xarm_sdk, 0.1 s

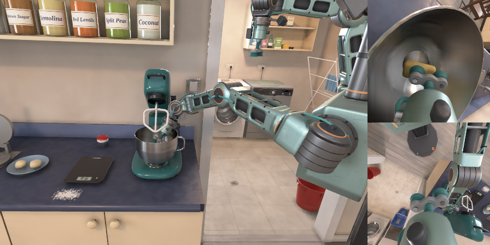R 389 11 1460, 0 0 -100, 0 100 0, 40. L 716 221 1037, 12 51 -85, 59 66 48, 0. Camera -15 851 1530, 63 -69 -37, -73 -68 4
right.set_servo_cartesian([388.9, 10.6, 1460.1, -180.0, 0.0, -180.0])
right.set_gripper_position(850)
left.set_servo_cartesian([716.2, 221.3, 1037.4, 150.8, -13.0, 145.4])
left.set_gripper_position(0)

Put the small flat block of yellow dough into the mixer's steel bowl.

right.set_servo_cartesian([388.1, 10.2, 1460.3, -180.0, 0.0, -180.0])
left.set_servo_cartesian([715.4, 230.4, 1009.8, 154.2, -15.3, 145.5])
